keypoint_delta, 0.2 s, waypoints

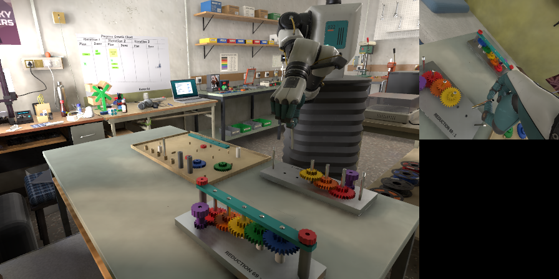R 216 180 655, 0 100 1, -57 0 -82, 0, tips 17 35 106, 19 53 107, 7 45 65, -10 42 58, -22 41 53. Base. Camera 1160, -1 30 95, 100 3 0

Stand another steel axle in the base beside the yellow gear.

R520519490503499504498499497t500502499i500497498m500500500r500499500l500500500 B500500500
